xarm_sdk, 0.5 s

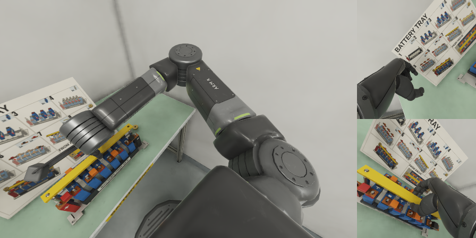R 410 19 124, 0 -1 -100, 97 25 0, 20, tips 16 30 124, 24 65 125, 7 65 125, -10 43 56, -22 42 51. L 437 321 212, -1 0 -100, -100 4 1, 24, tips 15 -19 124, 15 -74 125, 6 -43 74, -10 -40 66, -21 -39 59. Base. Head -42 45. Camera 85 -52 531, 48 -47 -74, -67 -74 5
right.set_servo_cartesian([409.7, 19.1, 123.8, 180.0, 0.5, 104.4])
right.set_gripper_position(180)
right.move_thumb(16.0, 29.9, 124.1)
right.move_index(24.3, 65.1, 125.2)
right.move_middle(7.2, 65.4, 125.2)
right.move_ring(-10.0, 43.2, 55.7)
right.move_little(-21.8, 41.6, 51.1)
left.set_servo_cartesian([436.8, 320.8, 212.4, 179.7, -0.2, -92.4])
left.set_gripper_position(217)
left.move_thumb(15.3, -19.3, 123.9)
left.move_index(15.4, -74.2, 125.1)
left.move_middle(6.3, -43.4, 73.8)
left.move_ring(-9.6, -40.3, 65.6)
left.move_little(-21.0, -39.0, 59.3)
base.move(0.0, 0.0, 0.0)
head.move(-41.9, 45.1)

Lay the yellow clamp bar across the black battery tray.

right.set_servo_cartesian([410.7, 18.9, 120.4, 180.0, -0.5, 104.9])
right.set_gripper_position(45)
right.move_thumb(19.4, 55.0, 115.1)
right.move_index(22.1, 51.8, 121.1)
right.move_middle(6.1, 52.5, 120.1)
right.move_ring(-10.0, 42.8, 55.8)
right.move_little(-21.1, 40.8, 51.8)
left.set_servo_cartesian([436.6, 320.5, 212.6, 179.7, -0.2, -92.4])
left.set_gripper_position(215)
left.move_thumb(15.4, -20.1, 123.9)
left.move_index(15.3, -73.9, 125.0)
left.move_middle(6.2, -43.5, 73.8)
left.move_ring(-9.7, -40.6, 64.7)
left.move_little(-20.7, -39.3, 59.4)
base.move(0.2, 0.0, 0.0)
head.move(-41.8, 45.1)
